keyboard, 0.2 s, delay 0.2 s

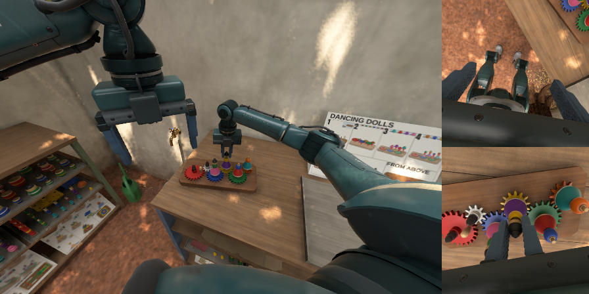R 25 427 487, 0 100 0, 100 0 -4, 19. L -112 176 217, 0 100 0, 92 0 39, 110. Base. Camera 553, 0 62 78, 100 0 0

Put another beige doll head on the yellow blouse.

R> f3 w1 x19
